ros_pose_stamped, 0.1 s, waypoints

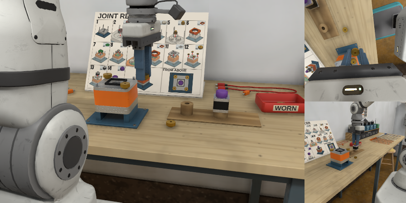R 437 -46 150, 0 0 -100, -98 19 0, 24. Base. Camera -222 -220 334, 91 21 -35, 22 -97 -1
pose: {position: {x: 0.4371, y: -0.0465, z: 0.1497}, orientation: {x: 0.638, y: -0.770, z: 0.000, w: 0.002}}
gripper: {position: 0.0240}
base: {forward: 0.0000, left: 0.0000, turn_left: 0.000}

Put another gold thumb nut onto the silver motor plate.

pose: {position: {x: 0.4408, y: -0.0251, z: 0.1553}, orientation: {x: 0.725, y: -0.689, z: 0.001, w: 0.001}}
gripper: {position: 0.0196}
base: {forward: -0.0003, left: 0.0000, turn_left: 0.000}
